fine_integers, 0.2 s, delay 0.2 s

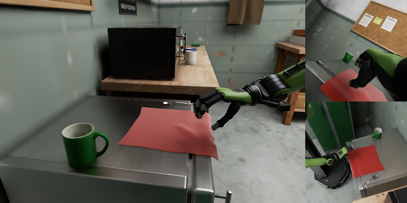R 333 -270 79, 61 24 -75, 71 24 66, 50, tips 15 14 125, 21 80 125, 4 79 125, -12 80 122. Camera 389 282 354, 18 -91 -37, -98 -19 -2
33301,-26966,7898,15219,21410,8330,5023,1478,1426,12468,2085,7980,12545,382,7917,12517,-1243,7999,12185

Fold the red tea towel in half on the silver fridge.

31671,-26438,7568,14813,21068,9108,5032,1498,1451,12467,2083,7943,12470,379,7929,12518,-1246,8063,12183
